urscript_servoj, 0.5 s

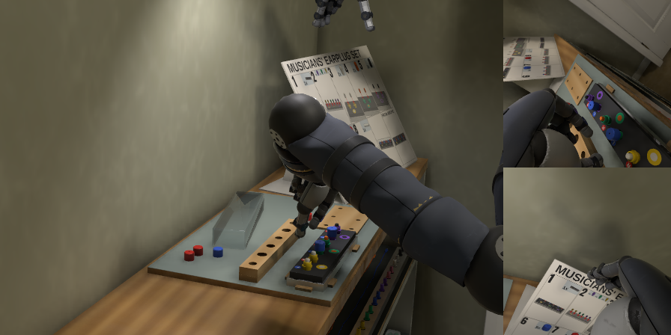R joints 106 9 -75 86 -112 99 -107, 551 46 344, 0 0 -100, 100 0 0, 96, tips 15 -12 123, 21 106 124, 4 106 125, -13 107 122, -28 104 102. L joints -21 49 35 120 -85 87 102, 361 371 73, 31 -3 -95, -14 99 -8, 11, tips 15 -28 124, 15 -66 126, 6 -43 74, -10 -40 66, -21 -39 59. Torso joints 664. Camera -274 1198 446, 65 -71 -27, -74 -68 3
servoj([1.8524, 0.1557, -1.3166, 1.5047, -1.9473, 1.7297, -1.8692]) # right
rq_move(0) # right
set_thumb([0.015, -0.012, 0.123]) # right
set_index([0.021, 0.106, 0.124]) # right
set_middle([0.004, 0.106, 0.125]) # right
set_ring([-0.013, 0.107, 0.122]) # right
set_little([-0.028, 0.104, 0.102]) # right
servoj([-0.3718, 0.8496, 0.6042, 2.0900, -1.4799, 1.5142, 1.7839]) # left
rq_move(226) # left
set_thumb([0.015, -0.028, 0.124]) # left
set_index([0.015, -0.066, 0.126]) # left
set_middle([0.006, -0.043, 0.074]) # left
set_ring([-0.010, -0.040, 0.066]) # left
set_little([-0.021, -0.039, 0.059]) # left
set_torso([0.664])

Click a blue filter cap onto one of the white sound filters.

servoj([-0.3420, 0.8454, 0.5884, 2.0656, -1.5722, 1.4206, 2.0106]) # left
set_index([0.015, -0.065, 0.126]) # left
set_middle([0.006, -0.043, 0.073]) # left
set_ring([-0.010, -0.040, 0.065]) # left
